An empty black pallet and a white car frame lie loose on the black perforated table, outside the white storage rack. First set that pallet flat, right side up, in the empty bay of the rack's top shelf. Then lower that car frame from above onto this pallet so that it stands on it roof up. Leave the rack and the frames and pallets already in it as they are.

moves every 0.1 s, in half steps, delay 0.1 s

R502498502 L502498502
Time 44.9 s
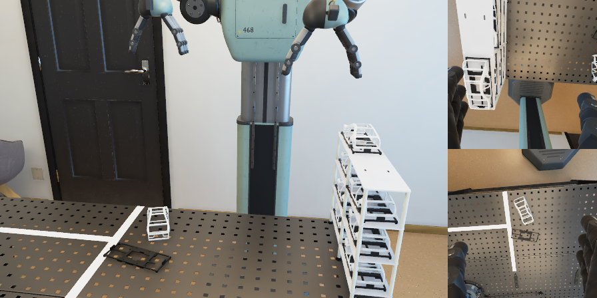C519 R458517522501600500599499486126t500425645i523574647m500574647r477574647e429420590 L558526458500600501401500515126t500576645i523426647m500426647r477426647e611442510

R494500500t500503500i500496500m500496500r500496500e494506492
R480500497t500507500i500493500m500493500r500493500e479518489
R478500495t500510500i500490500m500490500r500490500e479518489
Rt500511500i500490500m500490500r500490500e492510490
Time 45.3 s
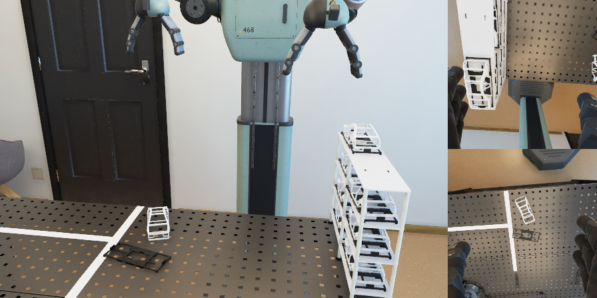C519 R455518521501600500599499486118t500431646i523567647m500567647r477567647e426423589 L558526458500600501401500515126t500576645i523426647m500426647r477426647e611442510

R500500502t500509499i500490499m500490499r500490499 L502500504
Rt500507499i500491499m500491499r500491499
Rt500506500i500496500m500496500r500496500
Rt500503500
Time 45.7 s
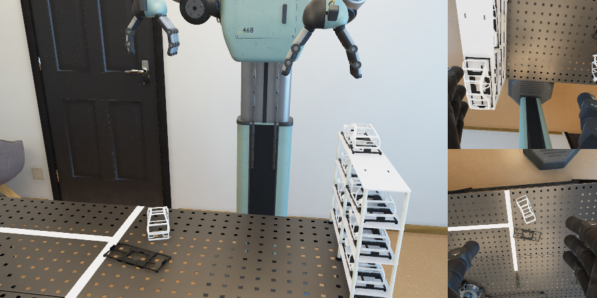C519 R455518521501600500599499486098t500440645i523556646m500556646r477556646e425424589 L558526458500600501401500515126t500576645i523426647m500426647r477426647e611442510

Rt500504502i500495501m500495501r500495501
R502496504t500498500i500498500m500498500r500498500
R504496504t500501500
Rt500503500i500499500m500499500r500499500
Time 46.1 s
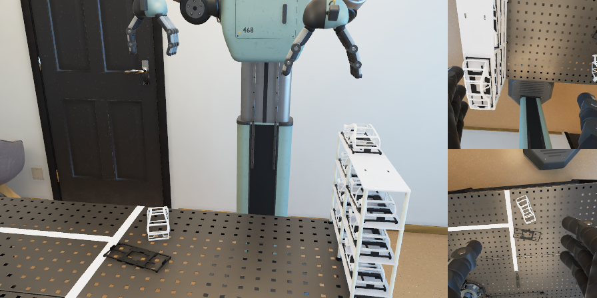C519 R455518521501600500599499486095t500441646i523553647m500553647r477553647e425423589 L558526458500600501401500515126t500576645i523426647m500426647r477426647e611442510

Rt500514500i500494500m500494500r500494500
Rt500501499i500501500m500501500r500501500
Rt500500499i500502500m500502500r500502500
R498498502
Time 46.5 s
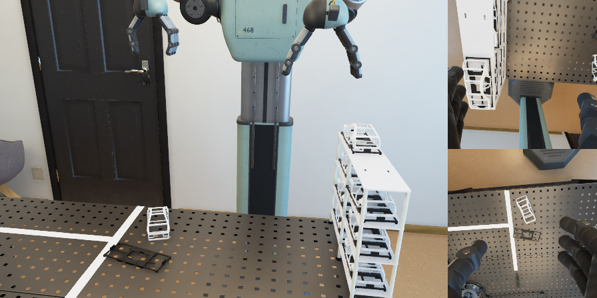C519 R455518521501600500599499486088t500446645i523553647m500553647r477553647e425423589 L558526458500600501401500515126t500576645i523426647m500426647r477426647e611442510

R492496498498502498500
R484494495494502496500
R473490489492504494500
R465490488490506492500
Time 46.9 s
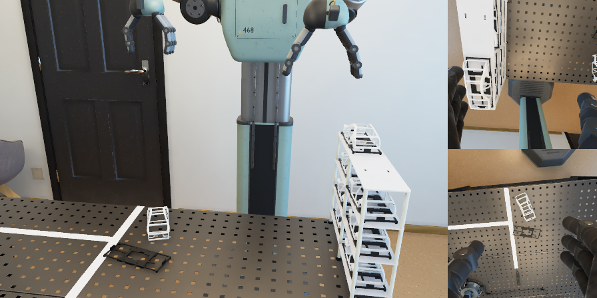C519 R451517519504600496599496485091t500445645i523554647m500554647r477554647e423426592 L558526458500600501401500515126t500576645i523426647m500426647r477426647e611442510

R455490486488506493500
R447492487488506491500e473526529
R439494485485508489500e470532534
R429500485483510489500 L502498502
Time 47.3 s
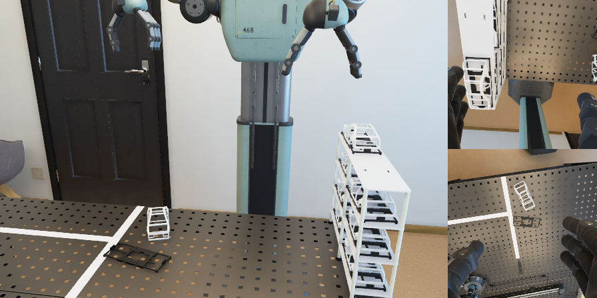C519 R440515515511598486597486480091t500445645i523554647m500554647r477554647e416432600 L558526458500600501401500515126t500576645i523426647m500426647r477426647e611442510

R423508490483508487500
R420516492481508487500
R420528492481508487500
R422542494483506487500
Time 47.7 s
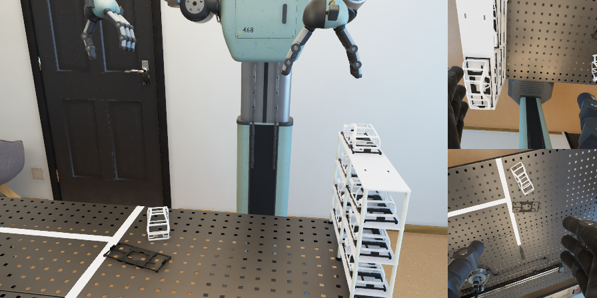C519 R422519512521594472594473477092t500445645i523554647m500554647r477554647e407447609 L557526458500600501401500515126t500576645i523426647m500426647r477426647e611442510

R428558495485504487500e461590516
R438574495487500489500e462598508
R452592492489498488500e468602498
R467606490491494488500e473604485
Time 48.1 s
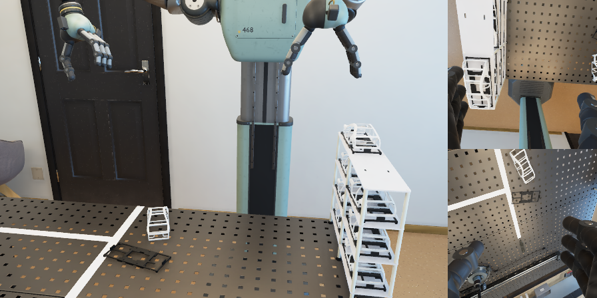C519 R408535510531588463590460480092t500445645i523554647m500554647r477554647e399467611 L558526458500600501401500515126t500576645i523426647m500426647r477426647e611442510

R487614485494490490500e479606473
R507622478494486492500e482610459
R527626473496480494500e491608448
R544624466498474498500e501602432
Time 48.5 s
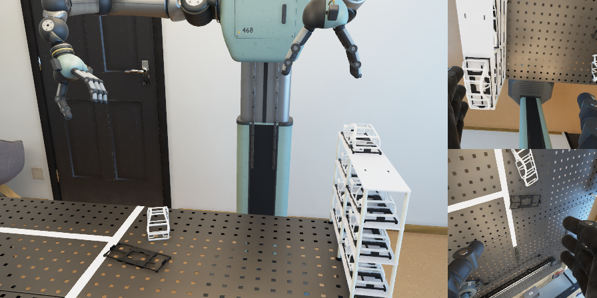C519 R408562504541583463588453493092t500445645i523554647m500554647r477554647e395490604 L557526458500600501401500515126t500576645i523426647m500426647r477426647e611442510

R560624463500470500500e510592423
R570612459498468504500e514578411
R578602458498464508500e522564407
R582592458499458512500e531556402
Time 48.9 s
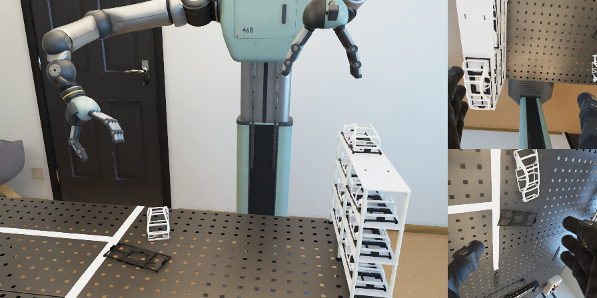C519 R423588495548584474588455515092t500445645i523554647m500554647r477554647e398507586 L558526458500600501401500515126t500576645i523426647m500426647r477426647e611442510

R578580460499456514500e537544396
R574570462499454516500e541528396
R564554461497454520500e543512400
R554542459497454524500e549506402
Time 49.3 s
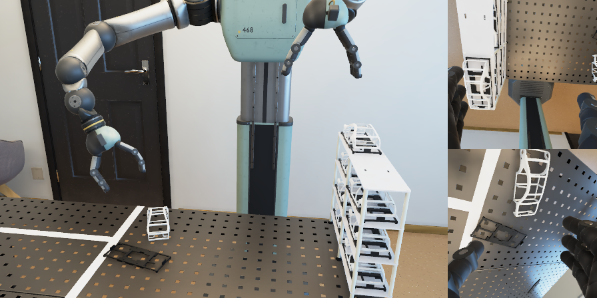C519 R439604486544589489582466546092t500445645i523554647m500554647r477554647e407513564 L558526458500600501401500515126t500576645i523426647m500426647r477426647e611442510

R540530462497456524500e552498409
R530520464497456524500e552490415
R520510463495458526500e550484421
R510502461495462526500e551480427
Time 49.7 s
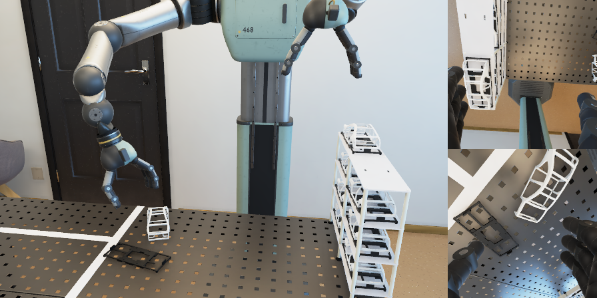C519 R445609477528596499567481572092t500445645i523554647m500554647r477554647e417511547 L558526458500600501401500515126t500576645i523426647m500426647r477426647e611442510

R504494462497466526500e551478437
R500488464497470524500e549478442
R496484468497472522500e544478452
R493482472497478520500e536480464
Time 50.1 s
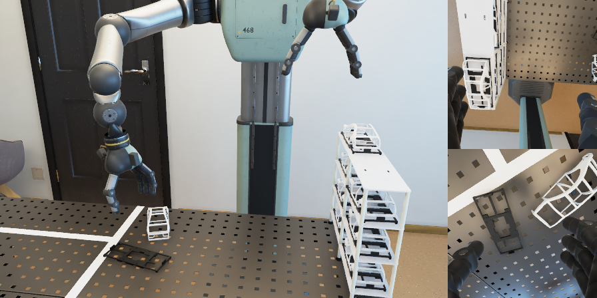C519 R444608469511599501550493586092t500445645i523554647m500554647r477554647e426506536 L558526458500600501401500515126t500576645i523426647m500426647r477426647e611442510

R493484476497482516500e531484472
R495486480497486514500
R497488488498490510500
R498492496
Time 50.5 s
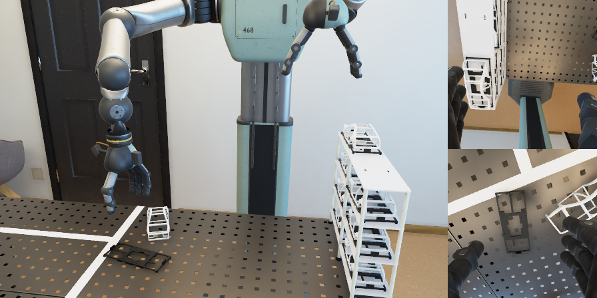C519 R442605465501600500541499591092t500445645i523554647m500554647r477554647e430503531 L558526458500600501401500515126t500576645i523426647m500426647r477426647e611442510

hold
hold
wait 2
R502500502 L502500504
R502508502e508512494 L502510504e494514496
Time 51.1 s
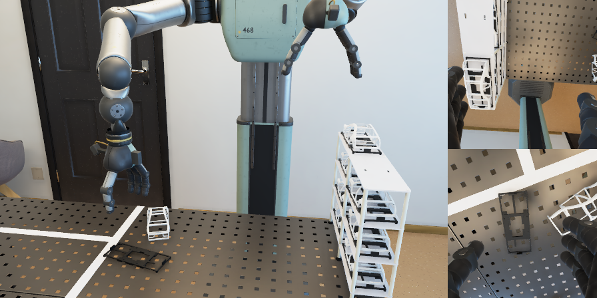C519 R442605464500600500540500592092t500445645i523554647m500554647r477554647e430503531 L558526458500600501401500515126t500576645i523426647m500426647r477426647e612442510

R502524504e508526496 L502526502e494530496
R502540504e508542496 L502540502e494542496
R502548502e510548494 L502548502e496548494
R502546502e510548494 L502548502e496548494
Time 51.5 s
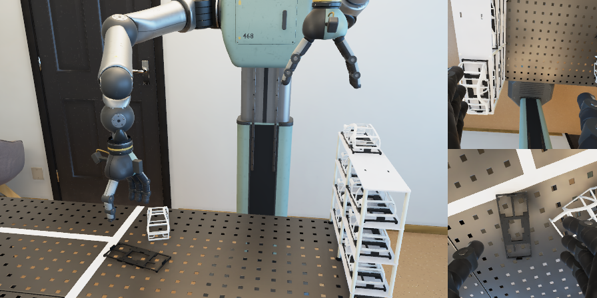C519 R442613464500600500540500592092t500445645i523554647m500554647r477554647e431511531 L558534458500600501401500515126t500576645i523426647m500426647r477426647e612450509

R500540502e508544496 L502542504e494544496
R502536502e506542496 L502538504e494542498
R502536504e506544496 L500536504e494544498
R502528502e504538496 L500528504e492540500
